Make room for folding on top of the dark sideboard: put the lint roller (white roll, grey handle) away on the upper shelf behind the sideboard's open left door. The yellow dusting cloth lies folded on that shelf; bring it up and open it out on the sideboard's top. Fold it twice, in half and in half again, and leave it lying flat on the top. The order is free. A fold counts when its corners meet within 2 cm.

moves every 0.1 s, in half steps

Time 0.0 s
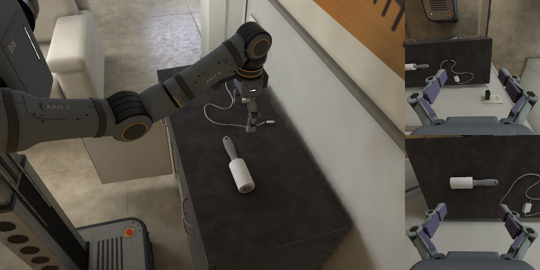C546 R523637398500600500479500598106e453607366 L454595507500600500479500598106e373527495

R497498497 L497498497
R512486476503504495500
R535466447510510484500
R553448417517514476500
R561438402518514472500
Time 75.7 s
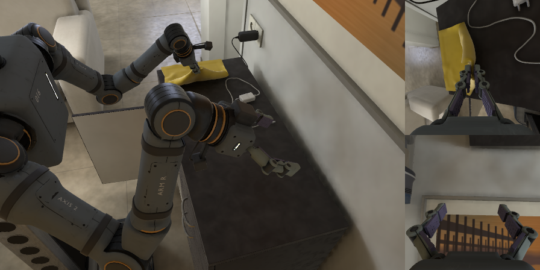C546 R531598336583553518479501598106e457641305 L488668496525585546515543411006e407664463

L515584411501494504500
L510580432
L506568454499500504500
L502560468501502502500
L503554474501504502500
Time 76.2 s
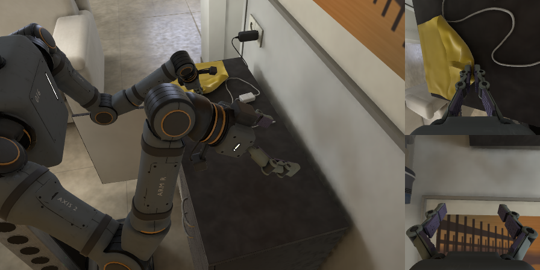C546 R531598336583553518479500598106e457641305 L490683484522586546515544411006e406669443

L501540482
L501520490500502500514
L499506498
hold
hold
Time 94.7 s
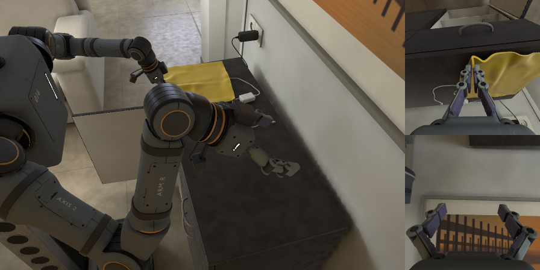C546 R531597337583553518479500598106e457641305 L459682486530595511481495598003e363635501

L479420610482498530500
L477432616479498525500
L474456621480500520500
L472478621480500513500
L470508620483500508500
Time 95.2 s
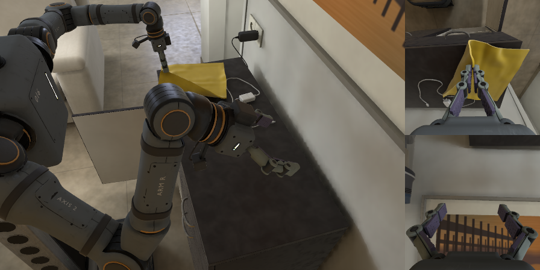C546 R531597337583553518479500598106e457641305 L455670511512599497480506598003e367616508

L470532620485500502500
L470554614486500496500
L472568606487500494500
L474572588489500495500
L480568569490500497500
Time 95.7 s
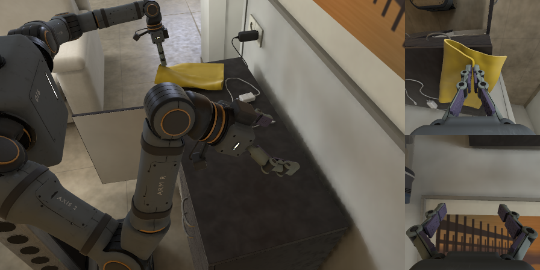C546 R531597337583553518478501598106e457641305 L450679533513598485481517597003e370626506

L487548540
L493526517500500500519
L498508501
hold
hold
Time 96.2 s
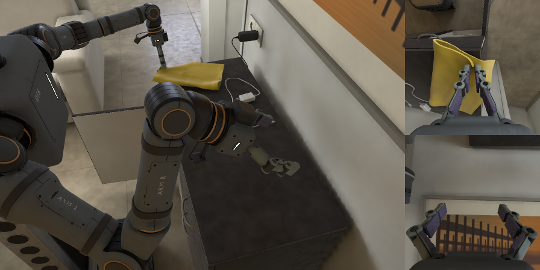C546 R531597337583553518479501598106e457641305 L449687540514597481481521596015e374631504

hold
L499500498
L499498498500500500522
L497496497
L497484497
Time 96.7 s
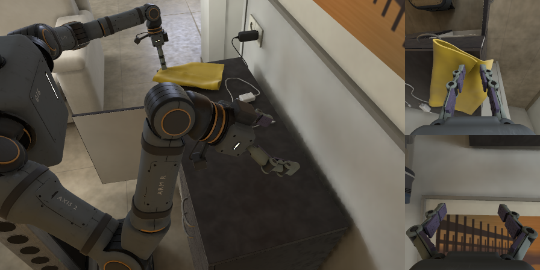C546 R531597337583553518479501598106e457641305 L449687540513597482481521596039e374632504

L499448496
L507414489502502499500
L534416466505506495500
L565444436507512489500
L589472414510518484500
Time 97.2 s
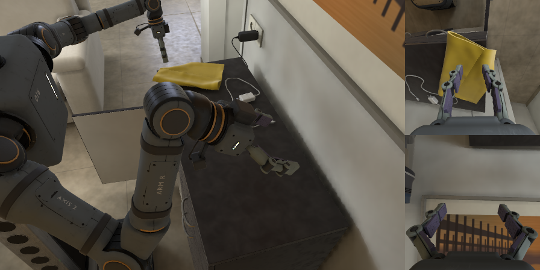C546 R531597337583553518479501598106e457641305 L454675536515598484484519597044e375628505

L602486405513520481497
L605490402514518479500
L605490400514518477500
L604488397515518475500
L602488397515516475500
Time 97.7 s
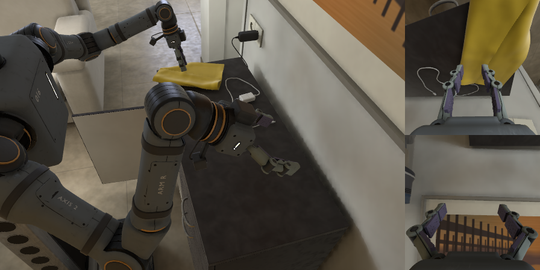C546 R531598337583553518479501598106e457641305 L474673518526596490498511599041e385642498

L600488396515516473500
L595490401513514474500
L567490429510510480500
hold
hold
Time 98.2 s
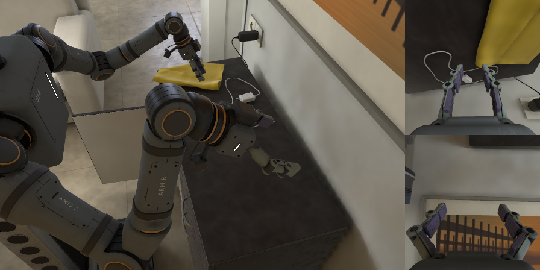C546 R531598336583553518479500598106e457641305 L493671498541591496510500600041e397653485

L498498499
hold
hold
L460506516505504512500
L419514532512506524503
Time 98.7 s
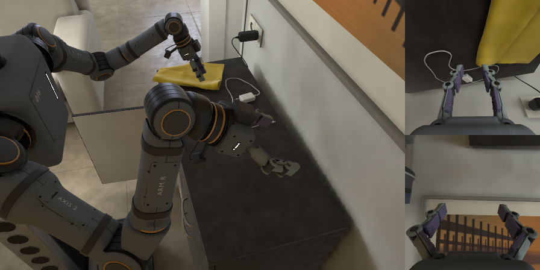C546 R531597337583553518479501598106e457641305 L493671498542591496510500600041e396653486

L388518547516508533500
L379520551515508535500
L379520551515508535500
L381522549515508535500
L394528542514508533500
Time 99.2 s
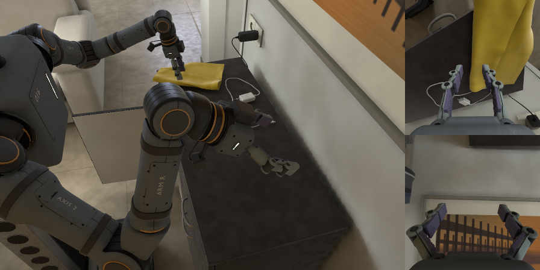C546 R531597337583553518479501598106e457641305 L469676509518598506517491598044e381645496

L412538535511506528500
L440556521507504519500
L468568512
L486558505
L496538501500500500487
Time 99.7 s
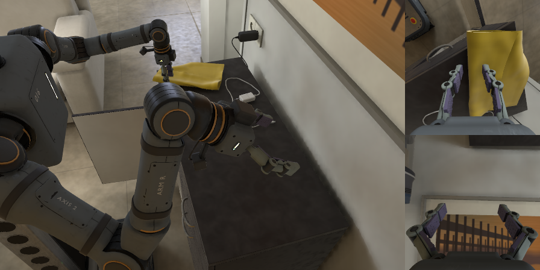C546 R531597337583553518479501598106e457641305 L457688514506599511521488597044e374643497

L498516501
L499504504500500500475
L500496508
L501496513502500501470
L500496515
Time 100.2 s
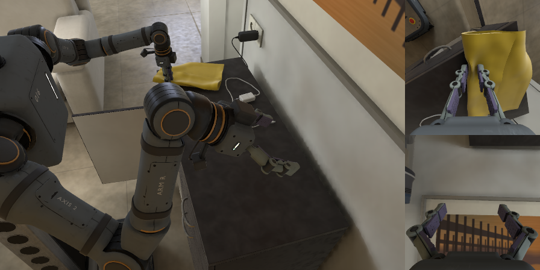C546 R531597337583553518479501598106e457641305 L457690516506599511521488597015e374645496

L500496515500500500492
L500496515
L501496513
L499498510
hold
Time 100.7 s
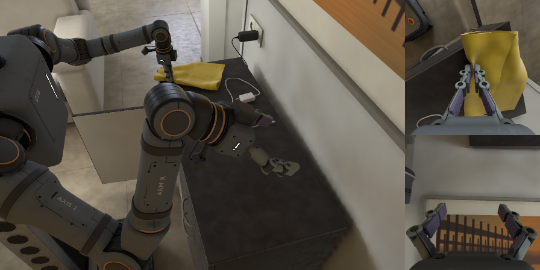C546 R531597337583553518479501598106e457641305 L458689519506599510521489597006e375644497

hold
hold
hold
hold
hold
